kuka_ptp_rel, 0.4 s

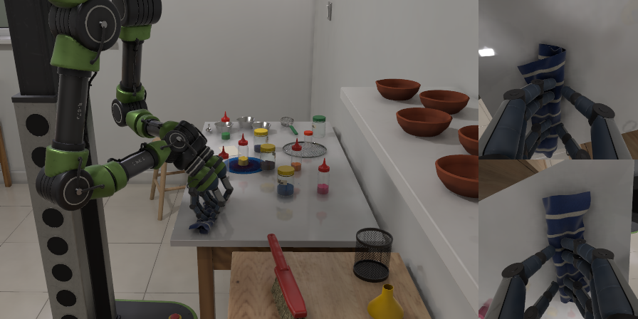R joints -55 -22 118 -44 -73 -110, 320 -36 25, 15 2 -99, -97 17 -15, 8, tips 0 -13 146, 12 13 147, -12 12 147. L joints -48 -24 119 -34 -60 -135, 336 45 26, 15 1 -99, 98 -17 14, 8, tips 0 13 146, 12 -12 147, -12 -13 147. Torso joints 618. Base. Camera 507 -1347 728, -7 93 -37, 100 7 -1

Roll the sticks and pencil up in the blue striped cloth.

R: PTP_REL {A1 0.85, A2 0.24, A3 -0.40, A4 0.24, A5 0.70, A6 -0.53}
R: GRIP(8.8)
R: SET_index({index_x 0.0, index_y -1.1, index_z -0.2})
L: PTP_REL {A1 0.78, A2 0.44, A3 -0.31, A4 0.50, A5 0.31, A6 -0.83}
L: GRIP(8.7)
L: SET_middle({middle_x 0.0, middle_y 2.2, middle_z 0.6})
